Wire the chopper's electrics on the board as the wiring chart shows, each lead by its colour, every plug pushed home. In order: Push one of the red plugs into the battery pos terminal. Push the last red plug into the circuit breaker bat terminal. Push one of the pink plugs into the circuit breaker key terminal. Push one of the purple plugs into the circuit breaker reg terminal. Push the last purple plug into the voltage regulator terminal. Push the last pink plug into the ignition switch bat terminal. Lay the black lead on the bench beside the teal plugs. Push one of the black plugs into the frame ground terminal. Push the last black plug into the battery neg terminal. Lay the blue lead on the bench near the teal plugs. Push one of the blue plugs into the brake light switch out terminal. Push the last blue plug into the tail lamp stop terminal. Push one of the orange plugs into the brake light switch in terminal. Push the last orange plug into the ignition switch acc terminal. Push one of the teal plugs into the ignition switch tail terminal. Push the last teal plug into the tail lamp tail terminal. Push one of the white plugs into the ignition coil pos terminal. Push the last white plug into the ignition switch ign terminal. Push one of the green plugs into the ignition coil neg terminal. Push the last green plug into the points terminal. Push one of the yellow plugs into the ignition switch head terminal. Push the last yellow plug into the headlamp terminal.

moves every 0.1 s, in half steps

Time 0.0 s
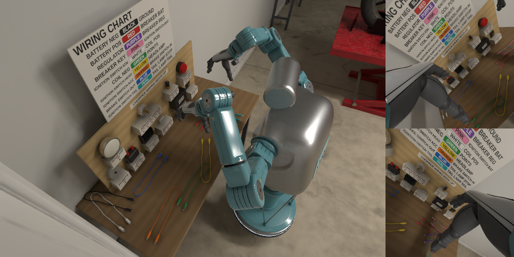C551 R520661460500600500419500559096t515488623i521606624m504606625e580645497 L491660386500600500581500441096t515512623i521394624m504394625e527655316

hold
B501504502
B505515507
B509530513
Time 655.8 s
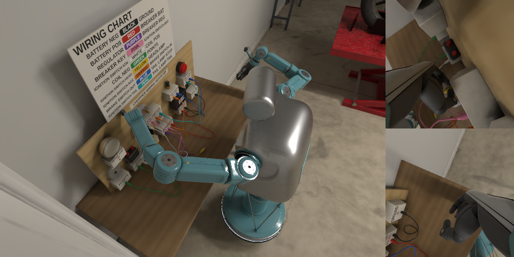C551 R556739546422541452516587547010t517529607i518565608m507543574e644721515 L426723427518567572520426564000t516465606i518444608m507455562e465676350

Lt502489494i502511493
hold
Lt502492496i502508496
Lt501497499i501503499
Lt500501500i499500500
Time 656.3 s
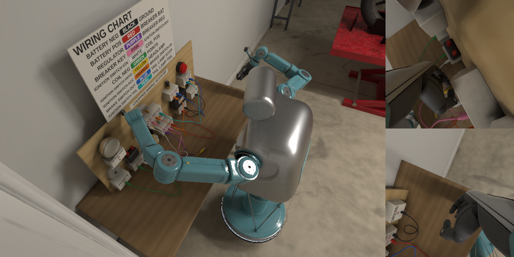C551 R556739546422541452516587547010t517529607i518565608m507543574e644721515 L426723427518567572520426564001t517465606i519444609m507455562e465676350

Lt500501500i500499500
Lt500502500i499498500
Lt500502499i500497499
Lt500506500i499493499m500501502
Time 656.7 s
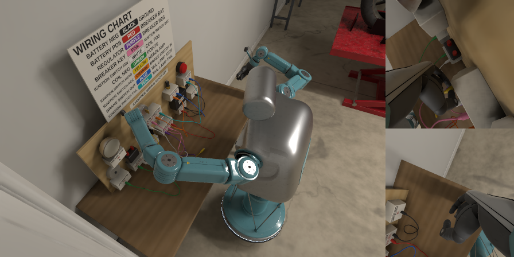C551 R556739546422541452516587547010t517529607i518565608m507543574e644721515 L426724427518567572520426564005t517468606i518441608m507455562e465676350

Li499493499m500501506
Lt500502500
Lt501499500i500499500m500500506
L499498497t501499500m499500506
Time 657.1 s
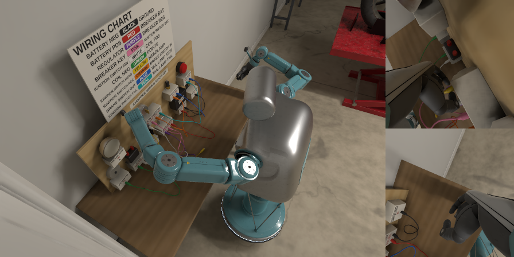C551 R556739546422541452516587547010t517529607i518565608m507543574e644721515 L426724427518567572520426564011t517472606i517435608m507456569e465676350

L500490488m499500505
L500480477
L507474466500506500500
L519476462501512503500m500500501
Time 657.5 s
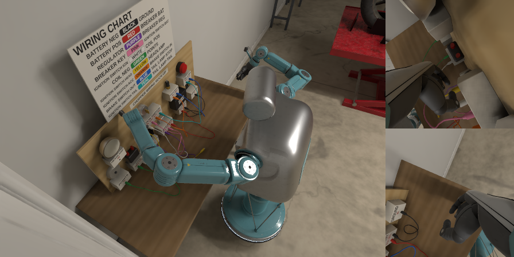C551 R556739546422541452516587547010t517529607i518565608m507543574e644721515 L426720423519567572521426564011t517471607i518435608m506456573e466675346

L537486464501520503500
L551496468502528504500
L559502473501534506500
L566502477501534506500e514500455
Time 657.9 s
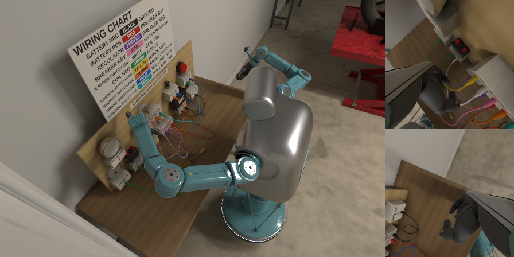C551 R556739546422541452516587547010t517529607i518565608m507543574e644721515 L437718416529567568535426558010t517471607i518435608m506457574e468676335

L571500481502534504500
L576500484502534504500
L575500485500534504500
L572500491500534504500
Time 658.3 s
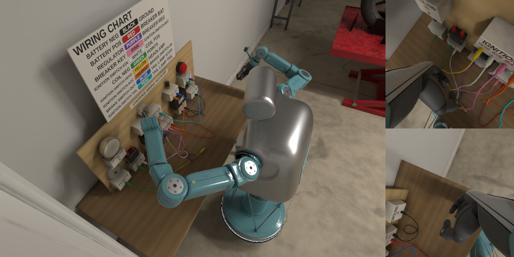C551 R556739546423541452516587547010t517529607i518565608m507543574e644721515 L451719412541568561549427548010t517471606i518435608m506457574e471676327

L569500496501536506500
L567504502501534506500e505496492
L565514510499534506500
L565528517497532508500
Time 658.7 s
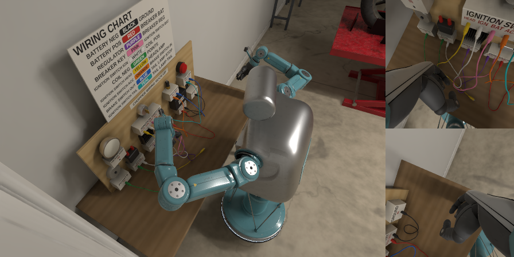C551 R556739546423541452516587547010t517529607i518565608m507543574e645720515 L468720412553570548565430531010t517471606i518435608m506457574e472676325

L566544522497530508500
L564554526496530510500
L560560528496530510500e484500542
L554564531496528510500
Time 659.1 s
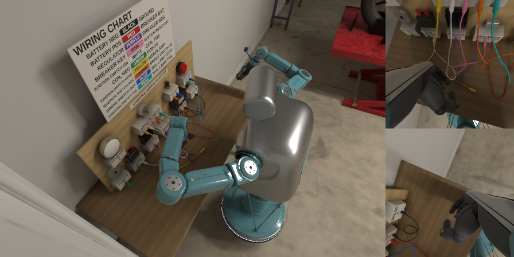C551 R556739546423541452516587547010t517529607i518565608m507543574e645720515 L481731416557575533575436517010t517471606i518435608m506457574e469676331

L546562536498528511500
L538560540498530511500
L533562542500530514500e484506570
L528564541502530515500
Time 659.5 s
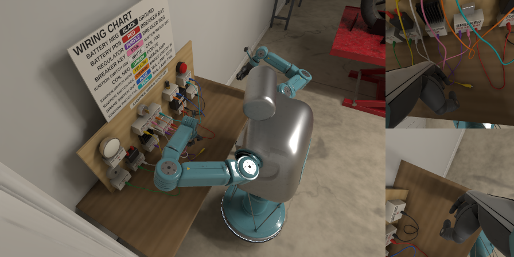C551 R556739546423541452517587547010t517529607i518565608m507543574e645721515 L490744424556581520582443501010t517471607i518435608m506457574e465678345

L526564537501530517500
L523562535501528517500
L520558529503528518500
L515552521503528518500
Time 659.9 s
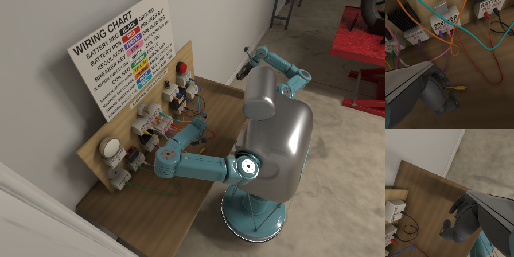C551 R556739546422541452516587547010t517529607i518565608m507543574e644721515 L494756430549586510587452485010t517471607i518435608m506457574e463682359

L511544512506528518500
L508536505507526519500
L506530499510520522500e499512516
L502528497516516524500
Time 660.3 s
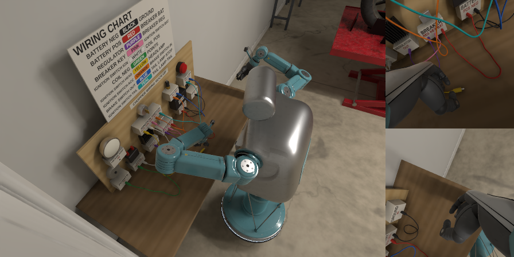C551 R556739546423541452516587547010t517529607i518565608m507543574e644721515 L496766432536593505588468464010t517471606i518435608m506457574e463686365

L500524496520514524500
L500520496520514524500
L499516494517514522500
L500512493516512519500
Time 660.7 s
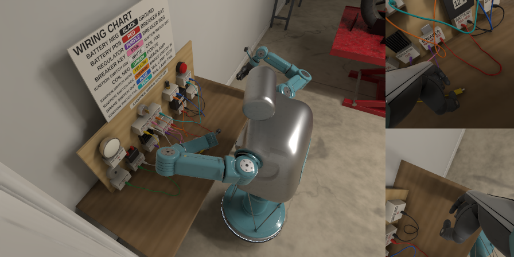C551 R556739546423541452516587547010t517529607i518565608m507543574e644721515 L496770432523596514587486453010t517471606i518435608m506457574e462691364

L500506493514508516500
L499502494510506511500
hold
L501500498501502503500
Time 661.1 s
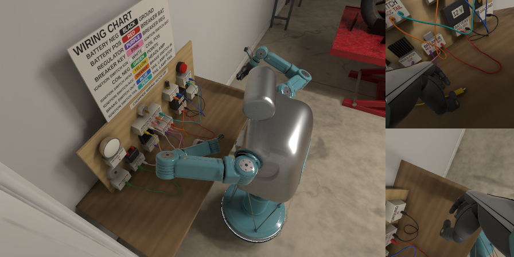C551 R556739546422541452516587547010t517529607i518565608m507543574e644721515 L495772431514597521585499447010t517471606i518435608m506457574e461694363

hold
L500500500
L499502502
L499506502e501498506
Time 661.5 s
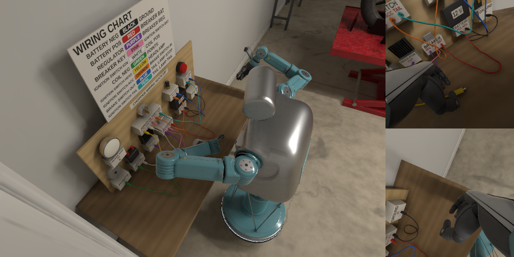C551 R556739546422541452516587547010t517529607i518565608m507543574e644721515 L495772431513597521585500447010t517471606i518435608m506457574e461694363

L501510503500502500500
L502514508500506500500
L502520508500508500500
L501522506500508500500
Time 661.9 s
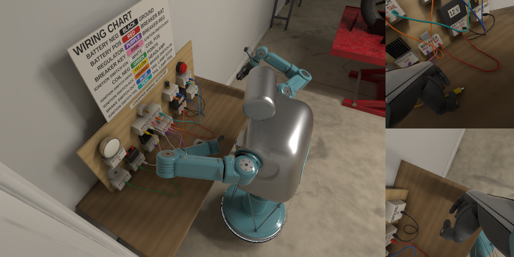C551 R556739546423541452516587547010t517529607i518565608m507543574e645721515 L496775432514597520583500444010t517471606i518435608m506457574e461696364

L501524503500508500500e498528492
L499526502
L500524500e500534488
L500518500
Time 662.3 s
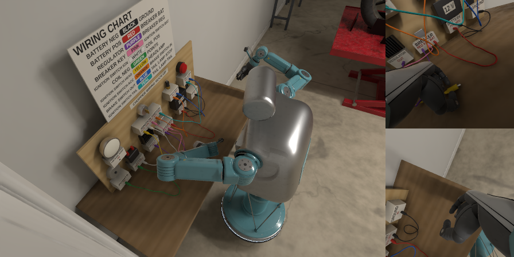C551 R556739546422541452516587547010t517529607i518565608m507543574e644721515 L496779433515597519581500441010t517471606i518435608m506457574e461702363

L500512500
L502506501
hold
hold
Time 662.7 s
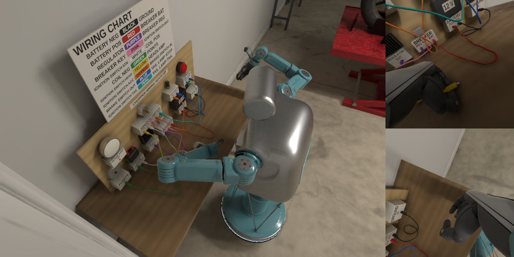C551 R556739546423541452516587547010t517529607i518565608m507543574e645720515 L496782433515597520581500441010t517471606i518435608m506457574e461703363

L500500500
Lt500497500i500503500
Lt500495500i500505500
hold
Li501505500
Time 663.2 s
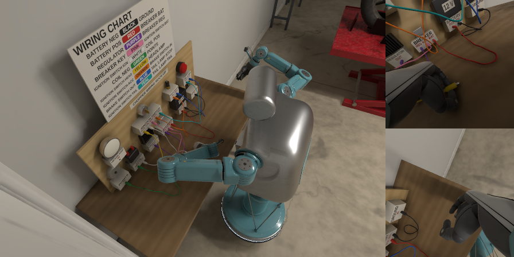C551 R556739546423541452516587547010t517529607i518565608m507543574e645720515 L496782433515597520581500441005t517467607i518439608m506457574e461703363

Li501505500
Lt500498500i500505500
Lt500501499i500501499
Lt501498497i501503497m500500498
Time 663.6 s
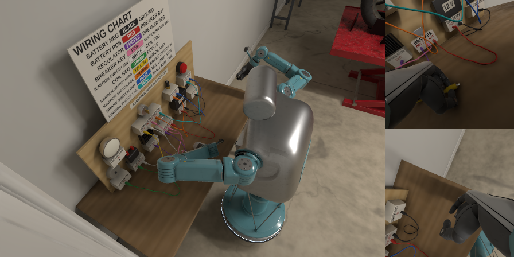C551 R556739546422541452516587547010t517529607i518565608m507543574e645720515 L496781433515597520581500441003t517467607i518442608m506457574e461703363

Lt501495496i501505496m500500497
Lm500500497
Lt500494498i501506498m500500497
Lm500500497
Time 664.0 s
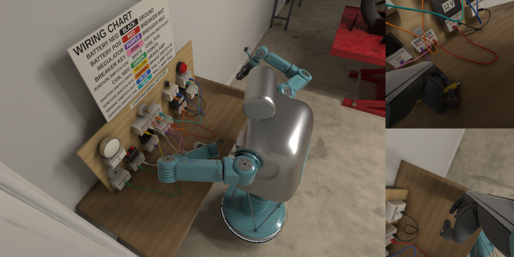C551 R556739546422541452516587547010t517529607i518565608m507543574e645720515 L496782433515597520581500441001t518465605i519443607m506456570e461703363

Lm500500497
Lt501494498i501507497m500500497
Lt501493497m500500497
hold
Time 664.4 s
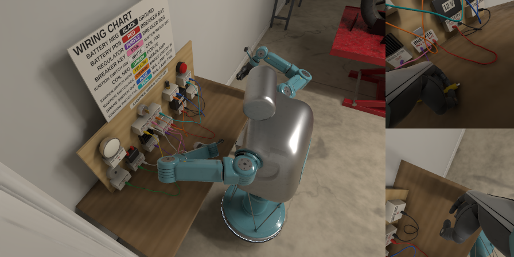C551 R556739546422541452516587547010t517529607i518565608m507543574e645720515 L496782433515597520581500441001t518466606i519443608m506456566e461703363

Lm500500497
hold
hold
L500490500496500495500m500499499
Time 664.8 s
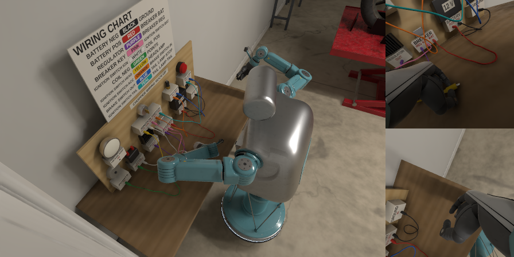C551 R556739546422541452516587547010t517529607i518565608m507543574e645720515 L496782433515597520581500441001t518466606i519443608m506456564e461703363

L502480501491500492500
L503470499490496486500
L504466498487492483500
L504462493486486477500
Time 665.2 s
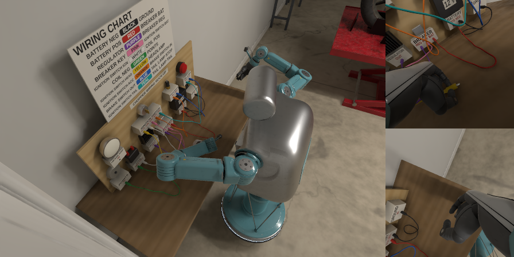C551 R556739546422541452516587547010t517529607i518565608m507543574e645720515 L496777432522597514581490443001t518466606i519443608m506455563e461696362

L505460489487482475500
L505462484487480475500
L506464483488480474500
L506466483486480473500
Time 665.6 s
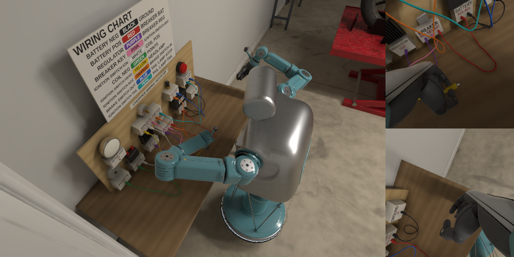C551 R556739546422541452516587547010t517529607i518565608m507543574e645720515 L498769430537593509585471455001t518465606i519443608m506455563e462689358

L504468479486480473500
L500472467488480474500
L493474455493480474500
L481474439494480472500e513492407
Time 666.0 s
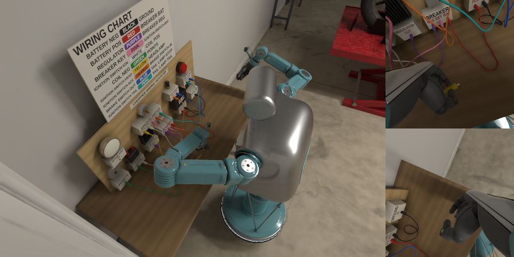C551 R556739546422541452516587547010t517529607i518565608m507543574e645720515 L499761422555583509582449473001t518465606i519444608m506455563e463686348

L473474426494480472500
L467480416494482475500
L463486411496484476500
L462488413496484476500
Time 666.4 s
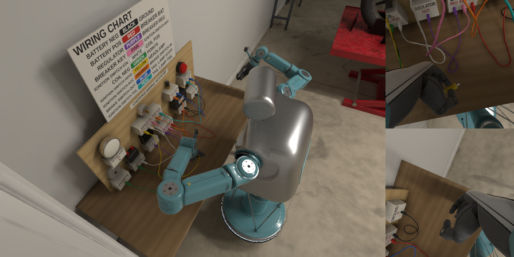C551 R556739546422541452516587547010t517529607i518565608m507543574e645721515 L493756406568572515573434486001t518465606i519444608m506455563e470688323

L462488417493484477500
L458486420493484477500
L454482422493482477500
L453474428495480478500
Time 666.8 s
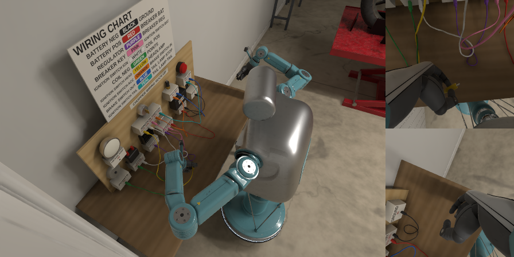C551 R556739546422541452516587547010t517529607i518565608m507543574e645721515 L484753389577560523562422497001t518465606i519444608m506455563e481694306

L449468438498476480500
L441460451501472484500
L434456462501468487500
L433452472503468488500
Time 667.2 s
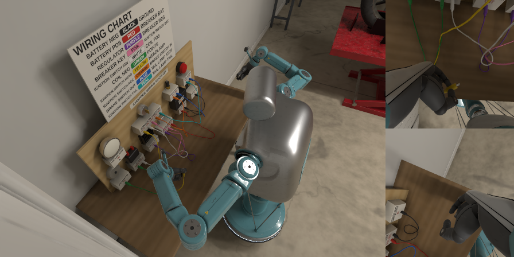C551 R556739546422541452516587547010t517529607i518565608m507543574e645721515 L472744378578550539551414508001t518465606i519444607m506455563e487696299

L433450479503470488500
L427450488502470489500
L422452494502468489500e482480517
L420458495505468489500
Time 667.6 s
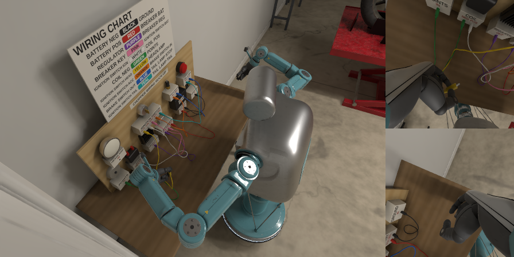C551 R556739546422541452516587547010t517529607i518565608m507543574e645720515 L459734376572543555542411516001t518465606i519444607m506455563e486694301

L422464496505468489500
L430474499502468489500
Re502500501 L436482500501466491500e484484518
L439486500503466492500
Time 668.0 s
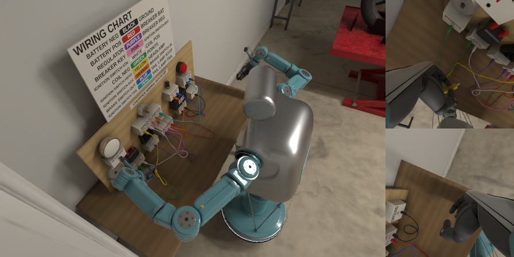C551 R556739546423541452516587547010t517529607i518565608m507543574e645720515 L443727376560536572530407522001t518465606i519444607m506455563e482691305

L437484499503466492500
L440488502501466491500
L440494505500466493500
L439496511500466493500
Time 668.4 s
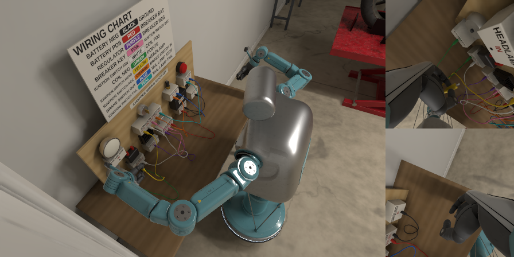C551 R556739546422541452516587547010t517529607i518565608m507543574e645720515 L427724376540532586516405527001t518465606i519444607m506455563e478689310

L437496517501466494500
L440496521500472496500
L445496524499480497500
L455500524
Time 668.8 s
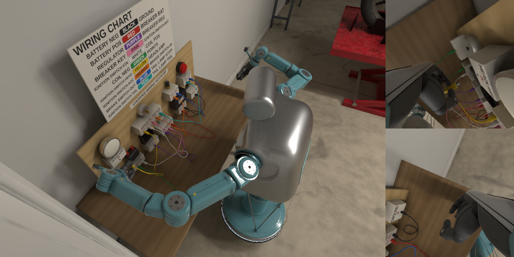C551 R556739546422541452516587547010t517529607i518565608m507543574e645720515 L414723381523530593507405529001t518465606i519444607m506455563e473687317

L467502519
L482502510
L493500503
hold
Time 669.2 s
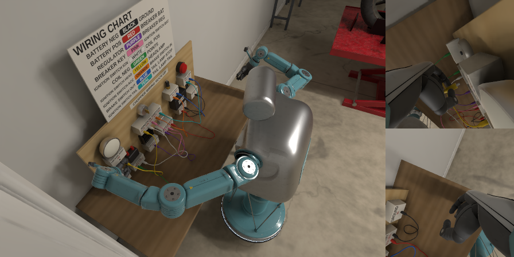C551 R556739546423541452516587547010t517529607i518565608m507543574e645720515 L409724384522530593506405530001t518465606i519444607m506455563e470687323

hold
L498500503501500498500t501492497i501508496
L494498506499500497500t502491496i502509495
L491496506498500496500
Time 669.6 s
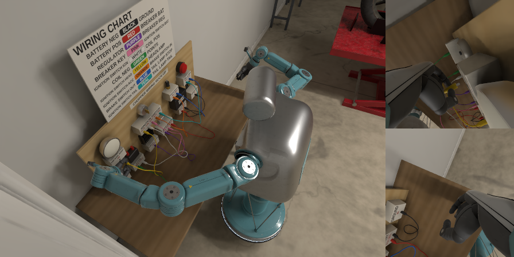C551 R556739546423541452516587547010t517529607i518565608m507543574e645720515 L408723384522530593505405530000t518465606i519444608m506455563e469687325

L491496506496500495500t501490496i502510495
L490498508496500495500
L489500510498500496500
L489500510499500497500
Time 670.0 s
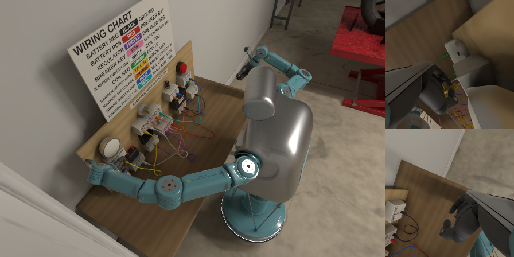C551 R556739546423541452516587547010t517529607i518565608m507543574e645720515 L406723386524531592502405532000t518465606i520444608m506455563e467686330

L491500506
L491500504
L492500505
hold
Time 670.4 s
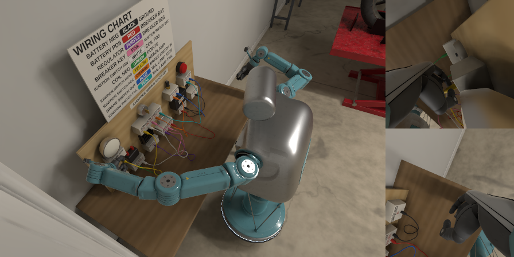C551 R556739546422541452516587547010t517529607i518565608m507543574e645720515 L405723387524531592502405532000t517465606i520444608m506455563e465687334

hold
L497500501
hold
hold
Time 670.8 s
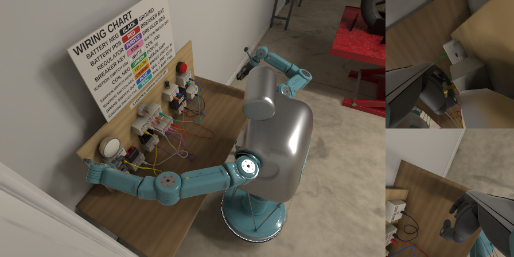C551 R556739546422541452516587547010t517529607i518565608m507543574e645720515 L405723387524531592502405532000t517465606i520444608m506455563e465687334

L495500504t503488493i501512492
L491500506t504482489i503517488
L490500508t504480487i502519486
L490500508i502520486
